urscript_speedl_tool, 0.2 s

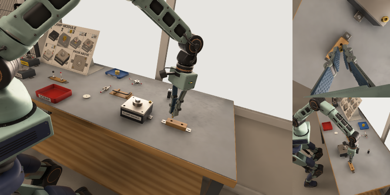R 163 393 604, -1 100 0, -49 0 87, 11. Base. Camera 468, 5 49 87, 99 -11 0

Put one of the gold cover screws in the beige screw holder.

speedl(in_tool([-0.009, -0.005, 0.012, -0.01, -0.02, 0.21]), a=5)
rq_move(255)
set_base([0.000, 0.000, 0.00])
